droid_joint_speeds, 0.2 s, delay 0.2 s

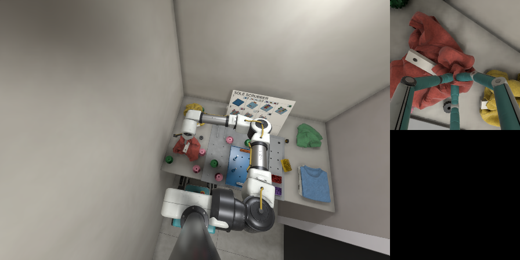R joints 77 12 -96 98 -114 76 -86, 432 131 865, 17 12 -98, 98 -10 16, 6, tips 0 -8 200, 8 5 199, -10 5 200. Torso joints 415. Base. Camera 45 6 1917, 40 7 -92, 16 -99 0

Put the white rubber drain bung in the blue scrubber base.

[-0.05, -0.02, -0.05, 0.09, -0.08, 0.00, 0.13, 0.98, 0.000, 0.000, 0.000, 0.000, 0.000, 0.000, 0.000, 0.000, 0.000, 0.000, 0.000, 0.000, 0.00]
